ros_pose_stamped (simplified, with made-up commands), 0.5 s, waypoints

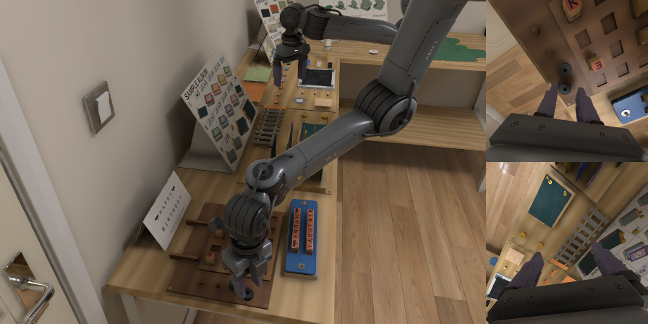R 340 -272 210, 0 0 -100, 71 71 0, 94. L 345 452 37, 0 0 -100, -64 -77 0, 36. Base. Camera 238 953 735, 18 -79 -58, -98 -20 -2
right_pose: {position: {x: 0.3404, y: -0.2718, z: 0.2097}, orientation: {x: 0.381, y: 0.924, z: -0.001, w: 0.001}}
right_gripper: {position: 0.0940}
left_pose: {position: {x: 0.3453, y: 0.4523, z: 0.0374}, orientation: {x: 0.939, y: -0.343, z: -0.002, w: 0.002}}
left_gripper: {position: 0.0359}
base: {forward: 0.0000, left: 0.0000, turn_left: 0.000}

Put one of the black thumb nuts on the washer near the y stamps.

right_pose: {position: {x: 0.3405, y: -0.2721, z: 0.2098}, orientation: {x: 0.381, y: 0.924, z: -0.001, w: 0.001}}
left_pose: {position: {x: 0.3463, y: 0.4575, z: 0.0354}, orientation: {x: 0.939, y: -0.343, z: -0.002, w: 0.002}}
base: {forward: -0.0001, left: 0.0000, turn_left: 0.000}
